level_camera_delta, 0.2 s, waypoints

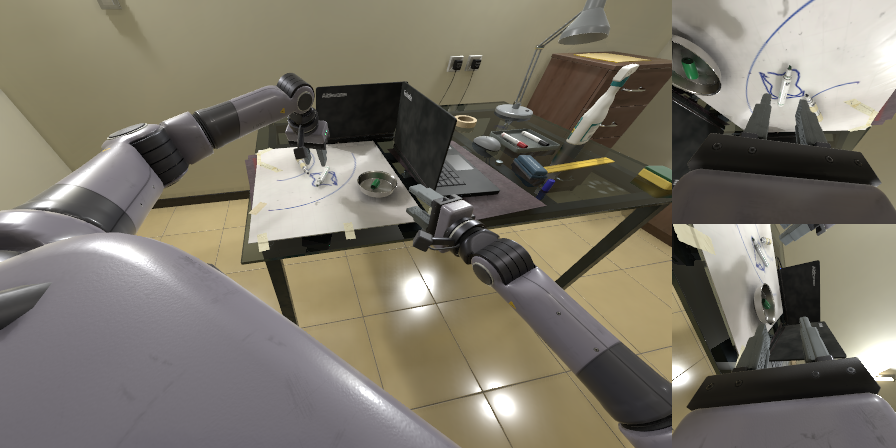R 175 320 413, -36 14 92, -6 -99 13, 44. L -57 330 619, 12 91 40, -97 2 26, 36. Camera 1184, 0 69 73, 100 0 0

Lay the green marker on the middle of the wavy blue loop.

done
